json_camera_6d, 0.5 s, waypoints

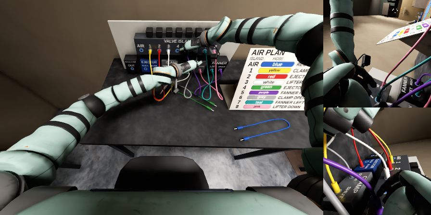R 135 -298 594, -6 -2 100, -100 -6 -6, 14, tips 14 21 90, 14 57 91, 6 37 62. L 162 -195 538, 48 -21 85, -73 44 52, 18, tips 14 -18 90, 14 -61 91, 5 -37 62. Base. Head 0 52. Camera 521, 0 -52 -85
{"right": {"position": [0.135, -0.298, 0.594], "rotation": [-0.065, 0.998, 0.020, -0.996, -0.064, -0.059], "gripper": 0.014, "thumb": [0.014, 0.021, 0.090], "index": [0.014, 0.057, 0.091], "middle": [0.006, 0.037, 0.062]}, "left": {"position": [0.162, -0.195, 0.538], "rotation": [0.484, 0.873, -0.058, -0.733, 0.441, 0.518], "gripper": 0.018, "thumb": [0.014, -0.018, 0.090], "index": [0.014, -0.061, 0.091], "middle": [0.005, -0.037, 0.062]}, "base": [0.000, 0.000, 0.000], "head": [0.001, 0.908]}

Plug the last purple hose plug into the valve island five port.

{"right": {"position": [0.159, -0.306, 0.520], "rotation": [-0.068, 0.998, 0.017, -0.996, -0.067, -0.058], "gripper": 0.014, "thumb": [0.014, 0.020, 0.090], "index": [0.014, 0.057, 0.091], "middle": [0.006, 0.037, 0.062]}, "left": {"position": [0.140, -0.185, 0.497], "rotation": [0.489, 0.870, -0.061, -0.735, 0.448, 0.508], "gripper": 0.019, "thumb": [0.014, -0.018, 0.090], "index": [0.014, -0.061, 0.092], "middle": [0.005, -0.037, 0.062]}, "base": [0.000, 0.000, 0.000], "head": [0.002, 0.908]}
